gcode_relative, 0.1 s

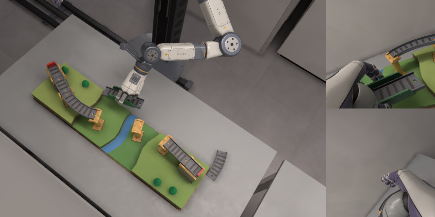R 483 -15 1172, 37 93 -4, 90 -37 -22, 96, tips 15 -12 123, 21 106 124, 4 106 125, -13 107 122, -28 104 102. L 546 333 913, 25 -13 -96, -91 -37 -19, 47, tips 15 -16 124, 24 -78 125, 6 -78 125, -10 -42 57, -22 -41 51. Base. Camera 889 782 2033, -34 -24 -91, -70 71 8

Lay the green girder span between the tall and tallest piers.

T2 G91 G1 X14.9 Y9.9 Z12.0 A-0.8 B0.3 C1.1 S31.9
T2 M100 (ring) -0.8 -1.5 -1.5
